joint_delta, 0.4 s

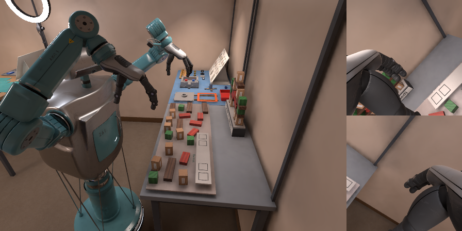R joints 146 45 -77 98 99 -107 54, 442 -211 474, 0 0 -100, 100 4 0, 96, tips 15 -12 123, 21 106 124, 4 106 125. L joints 133 46 -70 106 91 -108 61, 461 211 421, 0 0 -100, -100 -3 0, 79, tips 15 0 124, 21 -94 126, 4 -94 125. Torso joints 229. Base. Camera 698 -674 729, -25 82 -51, 96 28 -3

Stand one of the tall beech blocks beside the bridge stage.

R428702478621482589365500 L418418430577409562676474t500480500i500515500m500510500 B500500500
